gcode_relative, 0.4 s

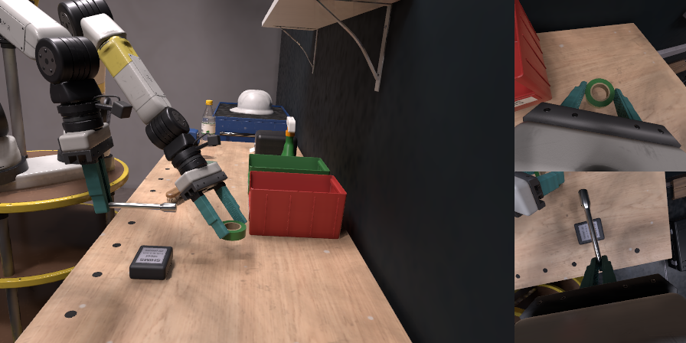R 685 -96 146, 12 12 -98, 71 -70 0, 10. L 794 135 74, 69 15 -71, 21 -98 0, 60. Camera 1336 -398 431, -64 71 -29, 73 68 7

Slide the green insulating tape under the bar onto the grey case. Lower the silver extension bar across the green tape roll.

T1 G91 G1 X0.0 Y-0.1 Z0.0 A0.0 B0.0 C0.0 S0.0
T2 G91 G1 X-22.1 Y-49.4 Z-1.0 A-0.1 B-0.1 C-16.0 S50.5
